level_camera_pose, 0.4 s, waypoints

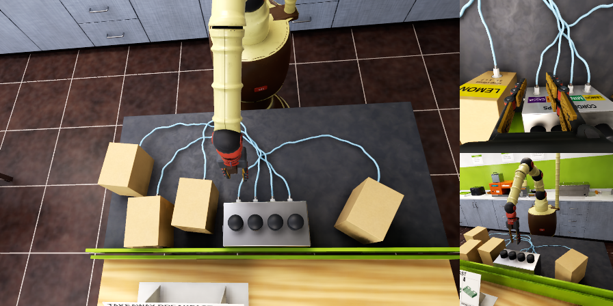R -84 987 304, 0 100 -6, 100 0 0, 47. Base. Camera 1148, -10 93 36, 99 11 0
R479747326500600494600500500047 B500500500

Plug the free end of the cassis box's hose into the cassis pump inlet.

R479732340500600495600500500060
